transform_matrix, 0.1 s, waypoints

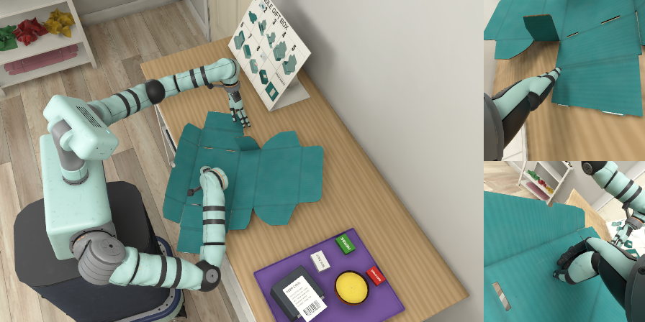R 426 50 855, -6 2 -100, 11 99 1, 9, tips 13 29 104, 18 50 105, 3 50 105. L 617 339 854, -10 25 -96, -35 90 27, 25, tips 46 -88 62, 22 -120 81, 2 -129 85. Base. Camera 313 -709 2202, 17 51 -84, 95 -30 1
right matrix: -0.992 0.109 -0.058 0.426 0.108 0.994 0.015 0.050 0.059 0.009 -0.998 0.855; gripper: 0.009; thumb: 0.013 0.029 0.104; index: 0.018 0.050 0.105; middle: 0.003 0.050 0.105
left matrix: -0.932 -0.349 -0.100 0.617 -0.363 0.898 0.248 0.339 0.003 0.268 -0.964 0.854; gripper: 0.025; thumb: 0.046 -0.088 0.062; index: 0.022 -0.120 0.081; middle: 0.002 -0.129 0.085
base: 0.000 0.000 0.000

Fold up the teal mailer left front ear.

right matrix: -0.992 0.108 -0.070 0.425 0.108 0.994 0.005 0.049 0.070 -0.002 -0.998 0.851; gripper: 0.010; thumb: 0.013 0.028 0.104; index: 0.018 0.051 0.105; middle: 0.003 0.054 0.107
left matrix: -0.933 -0.344 -0.105 0.600 -0.360 0.897 0.256 0.347 0.007 0.277 -0.961 0.850; gripper: 0.023; index: 0.022 -0.120 0.082; middle: 0.005 -0.126 0.088
